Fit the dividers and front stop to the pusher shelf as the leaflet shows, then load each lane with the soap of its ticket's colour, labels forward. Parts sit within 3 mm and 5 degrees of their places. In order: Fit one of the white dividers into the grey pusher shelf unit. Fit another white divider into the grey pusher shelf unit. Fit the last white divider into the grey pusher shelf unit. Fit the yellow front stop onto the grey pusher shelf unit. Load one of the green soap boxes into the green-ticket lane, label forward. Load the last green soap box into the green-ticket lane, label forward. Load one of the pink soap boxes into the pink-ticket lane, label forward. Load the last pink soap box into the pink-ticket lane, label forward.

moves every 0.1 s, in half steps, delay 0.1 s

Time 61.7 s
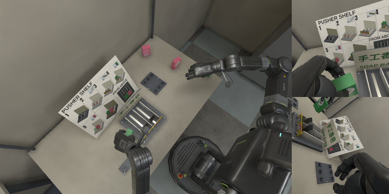C568 R570701358464590524408470475013t515533624i524561625m506561625r490541566l478539559e685682362 L485698276512594531593501463024t514475624i524436625m506436625r490458556l478458551e504707194

L604510544502538498500e496488512
L590550538502536498500e504518500
L564574530500528498500
L532578520500518498500
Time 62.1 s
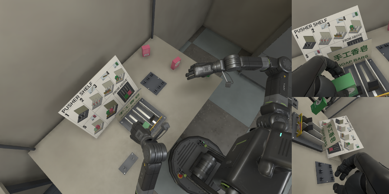C568 R571701358464590524408470475013t515533624i524561625m506561625r490541566l478539559e685682362 L504699284519594527581500442024t514475624i524436625m506436625r490457556l478458551e503704196

L508558510
L500528502
L500506500
hold
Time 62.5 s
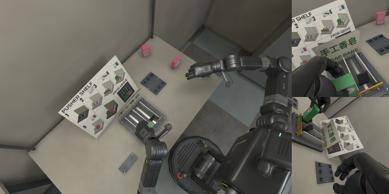C568 R570701358464590524408470475013t515533624i524561625m506561625r490541566l478539559e685682362 L508711287522594525576500436024t514475624i524436625m506436625r490457556l478458551e505711194

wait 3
L500496496
hold
hold
L500498498
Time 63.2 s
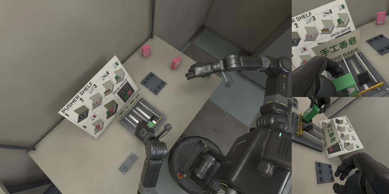C568 R570701358464590524408470475013t515533624i524561625m506561625r490541566l478539559e685682362 L508711287522594526577500436024t514475624i524436625m506436625r490457556l478458551e505711194

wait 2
L492506504504500504500
L486516508508498508500
L484530510508498508500
L490538506
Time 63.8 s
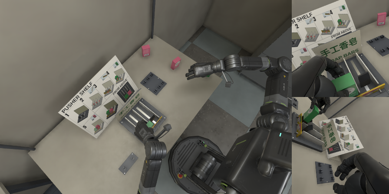C568 R571701358464590524408470475013t515533624i524561625m506561625r490541566l478539559e685682362 L507712288520594528577503436024t515475624i524436625m506436625r490457556l478458551e506712193

L496548502498500498500
L502542496494500494500
L504538496492500492500
L504530496494500492500
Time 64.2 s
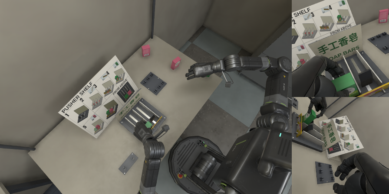C568 R570701358464590524408470475013t515533624i524561625m506561625r490541566l478539559e685682362 L506720289520594527577502436024t515475624i524436625m506436625r490457556l478458551e507716191

L502518498
hold
hold
hold
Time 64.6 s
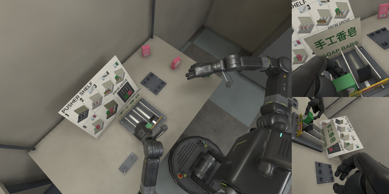C568 R571701358464590524408470475013t515533624i524561625m506561625r490541566l478539559e685682362 L506724288523594525577498436024t515475624i524437625m506436625r490457556l478458551e508717191

R512502510500492494500t500494500i500506501m500506500 L500506498t502481495i498509497m500508497
R524506520498482490500t500489500i500511501m500511500 L500508498t500499500i500501500m500501500
R538508532496472484500t500484500i500516500m500516500 L500506498t500501500i500499500m500499500
R544510536496466482500t500486500i500513500m500514500 L500500500t500501500i500498500m500498500
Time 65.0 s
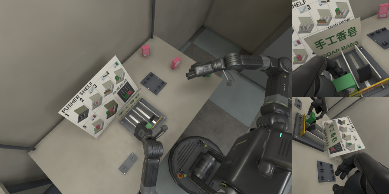C568 R573702360466592522408473471023t515528625i524566626m506566625r490541566l478539559e686682361 L506724288523594525577499436025t515477625i524436625m506437625r490457556l478458551e508717191

R548512538496464482500 L500474500t500500499i500497500m500496500
R546514538496462482500 L498448496498502500500t500501499i500497500m500495500
R546512538496462480500 L496438480500510508500t500504499i500492500m500489501r500502504l500501503
R548510536496462480500i500501500e478494508 L496446462500518516500t500503500m500492500
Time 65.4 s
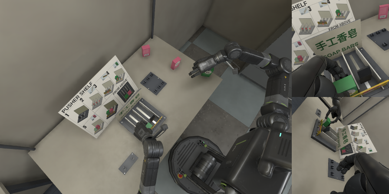C568 R581705366473595512415482451049t515515625i524579626m506579625r490541566l478539559e687683361 L506721288523594525577498436030t515479624i524434625m506433625r490457556l478458551e507715192

R550510534496462480500 L496462446500526524500t500501500i500494500m500495500r500502507l501502506
R548512534498462480500 L494470442502530526500m500499500l500501503
R546514536498462480500 L492478440502532528500r500500504
R546514538496464480500 L492476442502532528500t500499500r500500502l500500502
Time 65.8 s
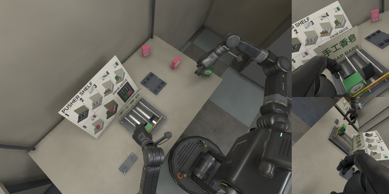C568 R591707373483598504428490431050t515514625i524579626m506580625r490541566l478539559e682682363 L505713280514597522566508425040t515481624i524426625m506426625r490459562l479460556e507710184

R546514538496464480500 L492478440502530528500r500500502
R548514536496464478500 L492478440502530526500r500500502
R548514534498462478500 L492480440500530526500l500500502
R546512534498464480500 L492478442500530526500
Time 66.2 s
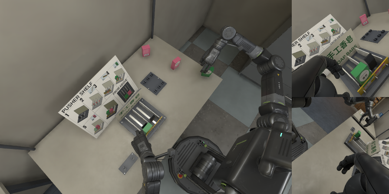C568 R600710380495600498446496416050t515514625i524579626m506580625r490541566l478539559e675683365 L503709269500598522547519414039t515481624i524426625m506426625r490459565l478460558e510706169

R544512534498464480500e456486508 L494480444502530526500r500501501
R542512532498466482500e464466504 L494480446502528524500l501500501
R536518526498472484500e474460500 L494482444502528524500
R526524518500482488500e482470500 L494480442502530526500
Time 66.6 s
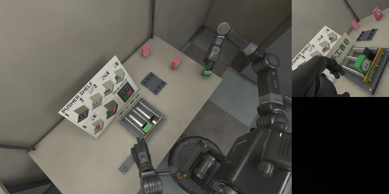C568 R609713387508600496467499406050t515514625i524579626m506580625r490541566l478539559e667680366 L501705259488596524526526407039t515481624i524426625m506426625r490460566l478461559e517698154

R516524510500490492500e488488500 L494482440500532528500e582352410
R508512504 L494484442500530528500e586348432
L492488448502526524500e574394456
L490492456504520518500
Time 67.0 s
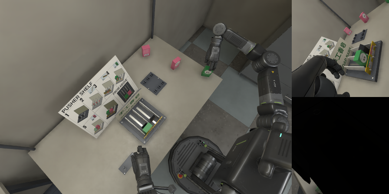C568 R613717389513599496476500403050t515514625i524579626m506580625r490541566l478539559e665676366 L499702248476593527502529404039t515481624i524426625m506426625r490460566l479461560e530675138

L494498470502514512500
hold
L500500496
hold
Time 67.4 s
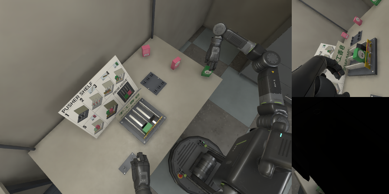C568 R613717390514599496475500403050t515514625i524579626m506580625r490541566l478539559e665676366 L497701242471590532489530405039t515481624i524426625m506426625r490460566l479461560e538667134

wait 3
R500498498 L502500500
R498498498
hold
hold
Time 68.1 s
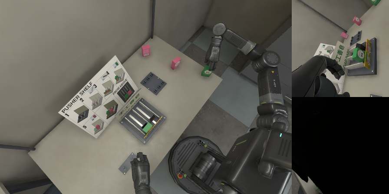C568 R613717389514599496475500403050t515514625i524579626m506580625r490541566l478539559e665676366 L497701242471590531489530405039t515481624i524426625m506426625r490460566l479461560e538668134

hold
R502498500500510500500
R502498500500522498500
R502498500498532498500
R502498500498538498500
